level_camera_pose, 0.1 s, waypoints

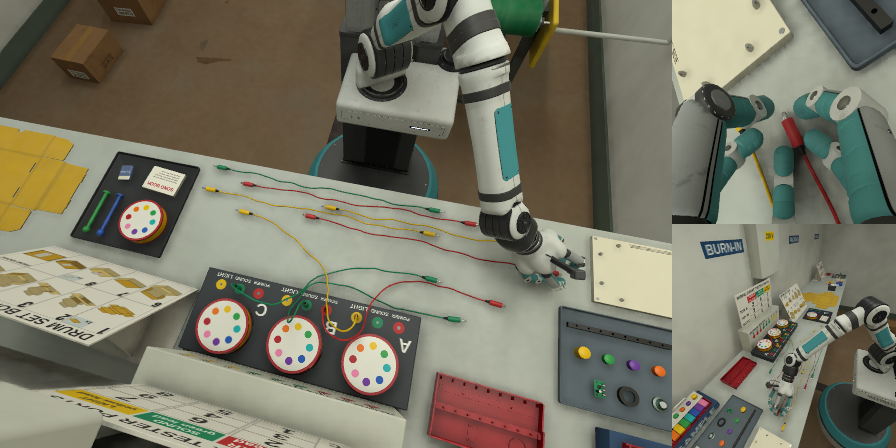R 449 787 211, 68 70 -19, -68 71 19, 36, tips 0 -26 146, 25 -8 147, 15 21 146, -16 21 147, -25 -8 147. Base. Camera 819, -5 92 39, 100 6 0
R612697303568570481432571519036t500500500i500500500m500500500r500500500l500500500 B500500500

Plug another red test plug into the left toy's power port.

R612698303568570481432571519037t500499500i501500500l499499500
